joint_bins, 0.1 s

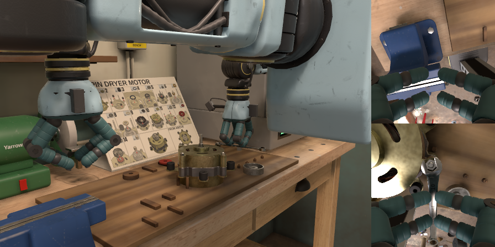R joints 82 55 -94 130 -100 85 -28, 350 -157 91, 0 0 -100, 24 -97 0, 3, tips 19 -9 109, 19 10 109, -19 9 109, -19 -9 110. L joints 94 100 -91 140 -88 92 -65, 305 338 163, 0 0 -100, -25 -97 0, 10, tips 19 13 109, 19 -13 109, -19 -13 109, -19 13 109. Torso joints 763. Base. Camera -135 573 318, 67 -72 -18, -74 -68 0

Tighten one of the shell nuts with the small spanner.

128 129 128 129 128 128 128 0 128 128 128 128 128 128 128 128 128 128 128 128 128 128 128 128 128 128 128 22 128 128 128 128 128 128 128 128 128 128 128 128 128 128 128 128
